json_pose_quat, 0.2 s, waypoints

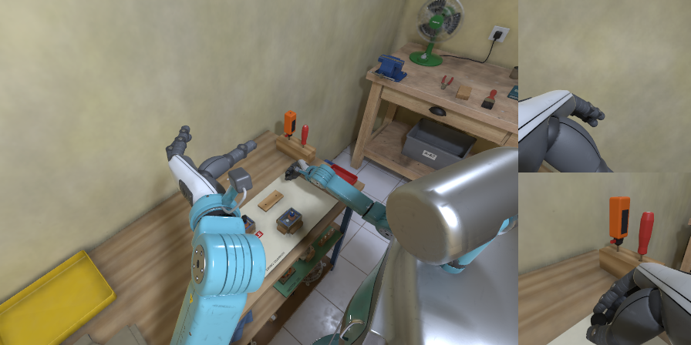R 528 -453 95, 64 16 -75, 25 -97 0, 13, tips 15 32 124, 21 61 126, 4 59 125. L 449 62 705, 16 -98 -8, -99 -16 2, 96, tips 15 12 123, 21 -106 124, 4 -106 125. Base. Camera 198 357 1021, 35 -60 -72, -88 -48 -3
{"right": {"position": [0.528, -0.453, 0.095], "rotation": [0.043, -0.928, -0.119, -0.349], "gripper": 0.013, "thumb": [0.015, 0.032, 0.124], "index": [0.021, 0.061, 0.126], "middle": [0.004, 0.059, 0.125]}, "left": {"position": [0.449, 0.062, 0.705], "rotation": [0.444, 0.565, -0.469, 0.513], "gripper": 0.096, "thumb": [0.015, 0.012, 0.123], "index": [0.021, -0.106, 0.124], "middle": [0.004, -0.106, 0.125]}, "base": [0.000, 0.000, 0.000]}

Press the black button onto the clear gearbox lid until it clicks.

{"right": {"position": [0.505, -0.412, 0.105], "rotation": [0.056, -0.923, -0.156, -0.347], "gripper": 0.000, "thumb": [0.017, 0.042, 0.121], "index": [0.021, 0.054, 0.124], "middle": [0.005, 0.056, 0.124]}}
